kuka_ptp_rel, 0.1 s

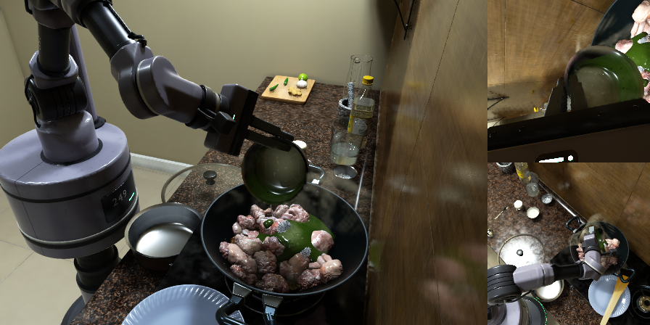R joints 29 29 90 50 68 -58, 635 -96 416, 66 54 -52, -12 -60 -79, 8. Torso joints 203. Camera 754 -688 764, -26 79 -55, 95 32 1

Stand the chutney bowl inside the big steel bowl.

PTP_REL {A1 -1.51, A2 -2.20, A3 1.78, A4 -2.47, A5 -4.11, A6 2.99}
GRIP(0.3)
